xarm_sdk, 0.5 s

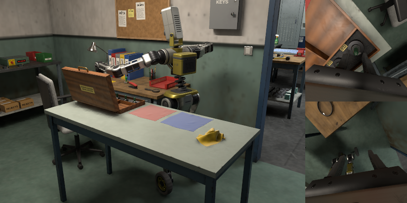R 360 -298 172, 1 1 -100, -9 -100 -1, 68. L 481 488 80, 0 0 -100, 72 -69 0, 35. Base. Camera -1657 1439 680, 78 -55 -30, -58 -82 -1
right.set_servo_cartesian([359.6, -297.6, 171.7, -179.6, -0.3, -4.9])
right.set_gripper_position(528)
left.set_servo_cartesian([481.3, 488.4, 80.2, 179.9, 0.2, 46.3])
left.set_gripper_position(273)
base.move(0.0, 0.0, 0.0)

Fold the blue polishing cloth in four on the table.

right.set_servo_cartesian([359.6, -297.7, 171.6, -179.6, -0.3, -4.9])
left.set_servo_cartesian([467.4, 441.4, 141.5, 179.9, -0.1, 36.9])
